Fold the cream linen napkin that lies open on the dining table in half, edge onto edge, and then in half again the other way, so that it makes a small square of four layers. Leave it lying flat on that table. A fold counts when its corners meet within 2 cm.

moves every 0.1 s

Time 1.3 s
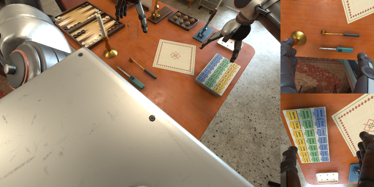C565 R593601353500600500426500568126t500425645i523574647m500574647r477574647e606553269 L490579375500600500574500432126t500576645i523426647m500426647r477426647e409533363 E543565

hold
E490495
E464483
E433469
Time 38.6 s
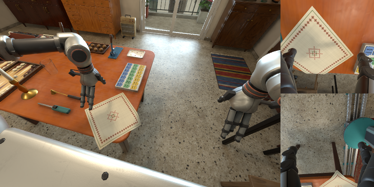C552 R585604304500600500474500403126t500424645i523600631m500574647r477600631e652558251 L443614341500600500525500597126t500576645i523400631m500426647r477397629e366545312 E514552

hold
B500496500
B500484500
B500468500
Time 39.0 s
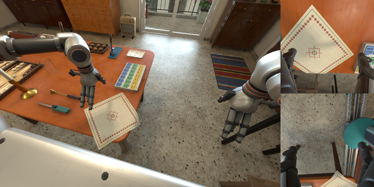C552 R586604304500600500474500403126t500424645i523602629m500574647r477602629e653558250 L443615341500600500525500597126t500576645i523400631m500426647r477397629e367545312 E514552

B500455501
L504498499501500501500 B500450501
B499453500
B499463500
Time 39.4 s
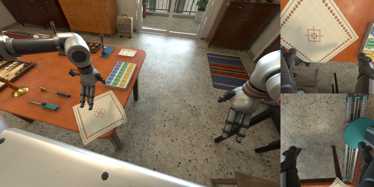C552 R585604304499600500474500403126t500424645i523602629m500574647r477602629e650558251 L442614342499600500525500597126t500576645i523400631m500426647r477397629e365544312 E514552

B500479500
B500494503
B500501510
B500502520
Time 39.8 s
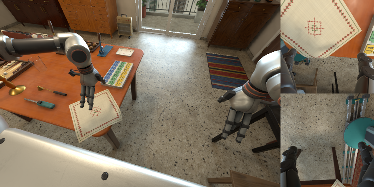C552 R585604304500600500474500403126t500424645i523602629m500574647r477602629e651558251 L442614341500600500525500597126t500576645i523400631m500426647r477397629e366544312 E514552

B500501532
B500500543
B500499552
B500499560
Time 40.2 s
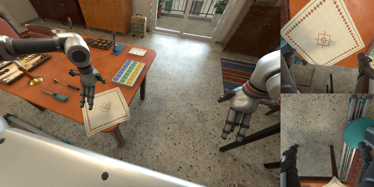C552 R585604304500600500474500403126t500424645i523602629m500574647r477602629e651558251 L442614342500600500525500597126t500576645i523400631m500426647r477397629e365544312 E514552

B500500567
B500500572
B500500575
B500500576
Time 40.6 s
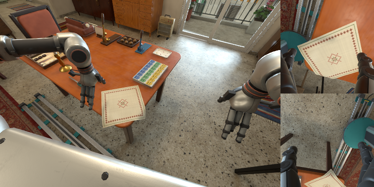C552 R585604304500600500474500403126t500424645i523602629m500574647r477602629e652558251 L442614342500600500525500597126t500576645i523400631m500426647r477397629e366545312 E514552

B500500576
B500500575
B500500571
B500500566
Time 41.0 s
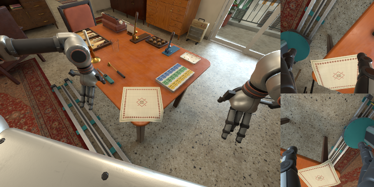C552 R585604304500600500474500403126t500424645i523602629m500574647r477602629e652558251 L443614342500600500525500597126t500576645i523400631m500426647r477397629e366545312 E514552

B500500559
B500500550
B500500541
B500500531
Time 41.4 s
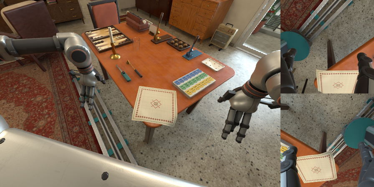C552 R585604304500600500474500403126t500424645i523602629m500574647r477602629e652558251 L443614342500600501525500597126t500576645i523400631m500426647r477397629e366545312 E514552

B500500520
hold
hold
L501500500
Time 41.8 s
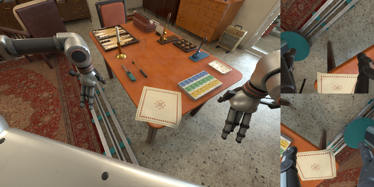C552 R585604304500600500474500403126t500424645i523602629m500574647r477602629e652558251 L443614342500600500525500597126t500576645i523400631m500426647r477397629e366545312 E514552

hold
hold
hold
R500505500e500505500 L500505500e500505500
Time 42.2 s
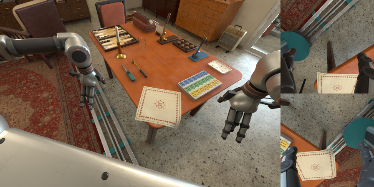C552 R585604304500600500474500403126t500424645i523602629m500574647r477602629e652558251 L443614342500600500525500597126t500576645i523400631m500426647r477397629e366544312 E514552

R500513500e500513500 L500513500e500513500
R500520500e500519500 L500520500e500519500
R500523500e500522500 L500523500e500521500
R500522500e500522500 L500521500e500522500
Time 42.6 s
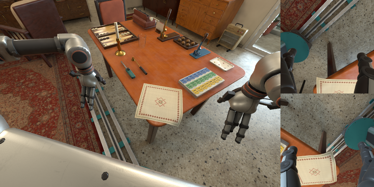C552 R585605304500600500474500403126t500424645i523602629m500574647r477602629e652557251 L443615341500600500525500597126t500576645i523400631m500426647r477397629e366543312 E514552

R500516500e500518500 L500516500e500519500
R500508500e500510500 L500508500e500510500
hold
hold
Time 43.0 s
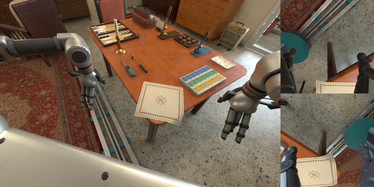C552 R585605304500600500474500403126t500424645i523602629m500574647r477602629e652559251 L443615342500600500525500597126t500576645i523400631m500426647r477397629e366545312 E514552

hold
hold
R502503502t500504500m500496500 L503502499t500495500i500498498m500504500
R506506504502499500500t500510500m500490500 L506503497501501499500t500490500m500510500
R518512509508497503500t500512500m500489500 L511505495505503494500t500488500m500511500
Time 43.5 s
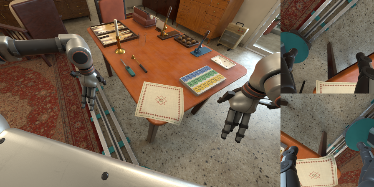C552 R586606305500600501475501403123t500428645i523602629m500569647r477602629e652559250 L444615341500600501526499597122t500571645i523400632m500431647r477397629e366545313 E514552

R529518513514495505500t500510499m500489499 L514507492510505489500t500489500i500497497m500511500
R530520513517494506500t500508499m500489499 L516508490512506487500t500492500m500511500
R525520513517494506500t500507500m500489500 L517508490512506486500t500493500m500511500
R520520512518494506500t500506500m500488500 L516509491511506486500t500494499m500511499
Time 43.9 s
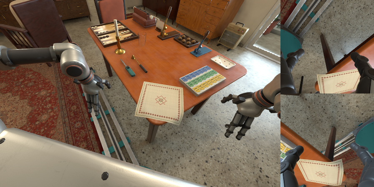C552 R598614311490597522482520404097t500440645i523602629m500555646r477602629e656562231 L451619338519597517531478592097t500560646i523401632m500445647r477397629e361549307 E514552

R515520510518494506500t500507500m500487500 L516510492511506486500t500494499m500511499
R509520507518493505500t500507500m500488500 L516509491512507486500t500493500m500511500
R503520506518493505500t500508500m500495500 L516509491512507487500t500492500m500506500
R497519504518494506500t500509500m500496500 L516509492512506487500t500491500m500505500
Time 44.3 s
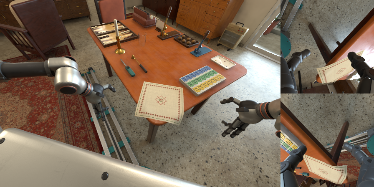C552 R602623316479587545489543410077t500446645i523602629m500542647r477602629e656562216 L459623334540586530534456583079t500553645i523401632m500457647r477397629e357553300 E514552

R492519503518494507500t500509500 L516510492512506486500t500491500m500503500
R487518501518494506500t500509500 L516510492511506486500t500491500
R483516500518494506500t500506500i500499502m500486499r500499502 L516510492511506487500t500495500i500498498m500513499r500501501
R479514499517494506500t500499499i500501500m500499500r500501500 L515510493511506487500t500502500i500496497m500501500r500500499
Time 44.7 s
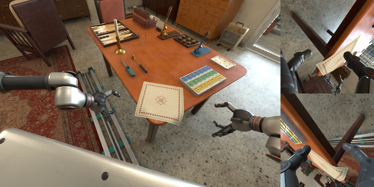C552 R596630317468571563491564424065t500456645i523603629m500538646r477603629e656563210 L467627331559570540529435570065t500544645i523401632m500461646r477397629e355557296 E514552

R476512497516494506500t500502499m500502500 L515510493511506488500t500498500r500500499
R479509496512494505500t500502500 L511508494508505491500r500499499
R485507496508496504500t500503500 L507505496505503494500
R488504498506498503500 L505503498504502496500e499510497
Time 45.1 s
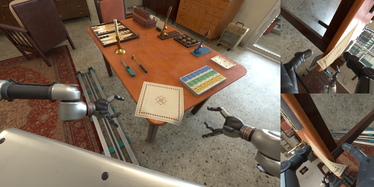C552 R588634316458556572492576436064t500457645i523603629m500539646r477603629e655570208 L472630328572555542524423560065t500543645i523398629m500461646r477397628e355561296 E514552

R489503498505498502500 L505503498503502496500e499514494
R489502499505498501500 L504503499503501497500e496517490
R489502499504498502500 L504503499503501497500e496520487
R490503498504498502500 L504504498503502496500e498521486
